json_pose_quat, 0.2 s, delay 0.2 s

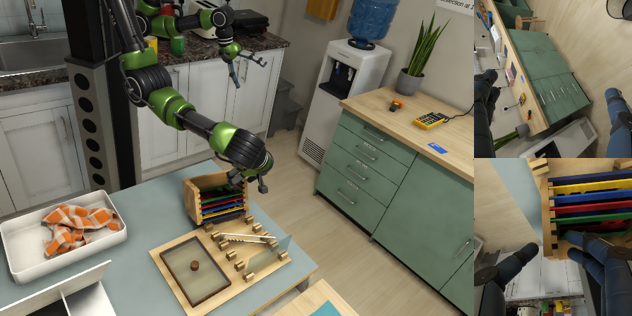R 546 -292 130, -29 32 -90, -73 -68 -1, 34, tips 0 -27 146, 12 25 147, -12 25 147. L 404 211 238, 79 -2 -61, -61 2 -79, 126, tips 0 75 145, 12 -74 147, -12 -74 147. Base. Camera 686 -1028 779, -18 78 -60, 94 31 12
{"right": {"position": [0.546, -0.292, 0.130], "rotation": [0.091, -0.895, 0.386, 0.204], "gripper": 0.034, "thumb": [0.000, -0.027, 0.146], "index": [0.012, 0.025, 0.147], "middle": [-0.012, 0.025, 0.147]}, "left": {"position": [0.404, 0.211, 0.238], "rotation": [0.308, -0.626, 0.643, -0.317], "gripper": 0.126, "thumb": [0.000, 0.075, 0.145], "index": [0.012, -0.074, 0.147], "middle": [-0.012, -0.074, 0.147]}, "base": [0.000, 0.000, 0.000]}

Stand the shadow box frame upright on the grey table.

{"right": {"position": [0.543, -0.289, 0.121], "rotation": [0.091, -0.895, 0.387, 0.204], "thumb": [0.000, -0.027, 0.145], "index": [0.012, 0.025, 0.146]}}
